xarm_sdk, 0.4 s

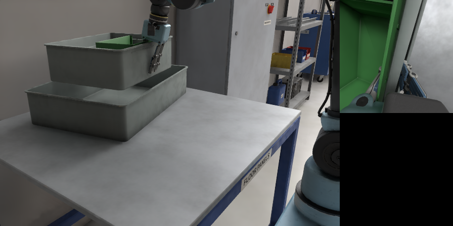R 906 63 205, 21 6 -98, -95 -22 -22, 22. Camera 185 920 448, 55 -75 -36, -81 -59 0
arm.set_servo_cartesian([906.4, 62.8, 204.9, -167.2, 0.5, -77.1])
arm.set_gripper_position(153)

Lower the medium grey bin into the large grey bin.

arm.set_servo_cartesian([975.0, 17.4, 187.6, -162.8, 0.2, -75.8])
arm.set_gripper_position(0)
